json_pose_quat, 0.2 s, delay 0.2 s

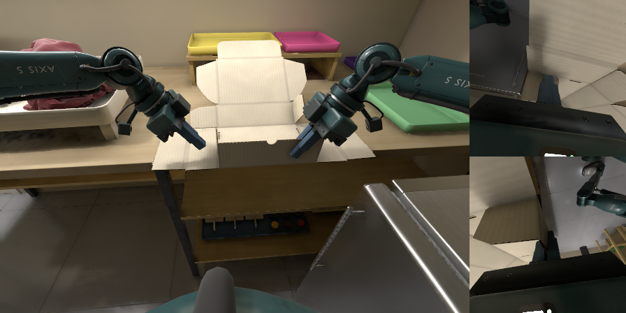R 456 -167 42, 0 50 -87, -100 -1 0, 3. L 499 49 42, 0 -57 -82, 100 1 0, 0. Base. Head -4 42. Camera 113 -6 342, 74 -5 -67, -7 -100 0
{"right": {"position": [0.456, -0.167, 0.042], "rotation": [0.181, -0.687, 0.680, 0.182], "gripper": 0.003}, "left": {"position": [0.499, 0.049, 0.042], "rotation": [0.213, 0.670, 0.678, -0.212], "gripper": 0.000}, "base": [0.000, 0.000, 0.000], "head": [-0.071, 0.732]}

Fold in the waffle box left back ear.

{"right": {"position": [0.434, -0.167, 0.041], "rotation": [0.180, -0.686, 0.681, 0.183], "gripper": 0.000}, "base": [0.020, 0.000, 0.000]}
